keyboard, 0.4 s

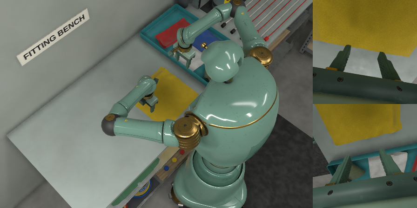R 145 1387 1037, 0 100 0, -72 0 69, 60. L -38 1508 843, 0 100 0, 72 0 -70, 60. Base. Camera 2330, 1 87 49, 100 -1 0

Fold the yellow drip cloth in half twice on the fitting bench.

R> a1 f15 L> f1
